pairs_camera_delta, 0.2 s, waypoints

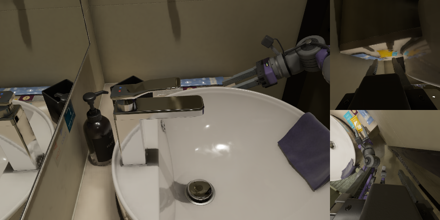R 407 -304 690, 4 78 62, 68 -47 55, 80. L 181 -67 846, -83 32 46, -18 61 -77, 41. Camera 1319, -4 -78 -62

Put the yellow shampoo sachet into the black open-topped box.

R: position x=+0 y=+0 z=+0 | L: position x=-6 y=+11 z=+7 rotation rx=+0.1 ry=+0.0 rz=-0.1
